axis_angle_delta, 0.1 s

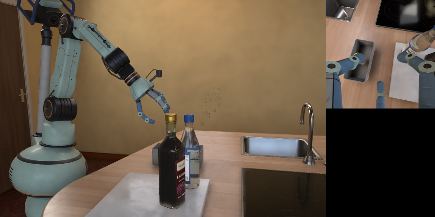R 258 -466 1143, 52 -37 -77, -81 -50 -31, 77, tips 0 -46 147, 40 23 147, -41 23 147. Camera -232 -1350 1320, 48 86 -16, 87 -49 -2

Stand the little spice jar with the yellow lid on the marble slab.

position: 1.7 3.7 -2.8; rotation: -0.07 -0.20 0.98 5.2; gripper: 7.7; thumb: 0.0 0.0 0.0; index: 0.1 0.1 0.0; middle: 0.0 0.0 0.0
